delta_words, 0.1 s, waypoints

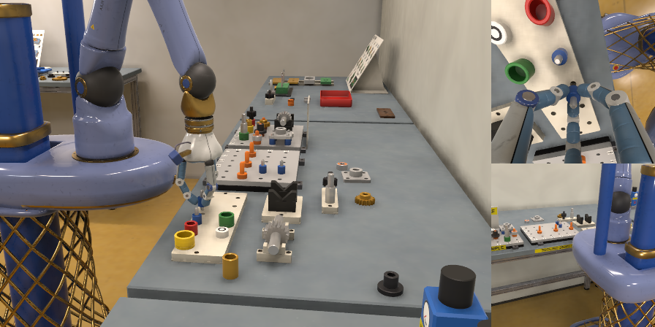R -97 408 1058, 1 100 0, -53 0 85, 14, tips 0 -14 146, 13 7 147, -14 8 146. Base. Camera 446, 0 30 95, 100 1 0

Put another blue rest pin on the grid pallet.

R up 6 tipleft 1 close 14t500511494i484491491m514492492 B500500500
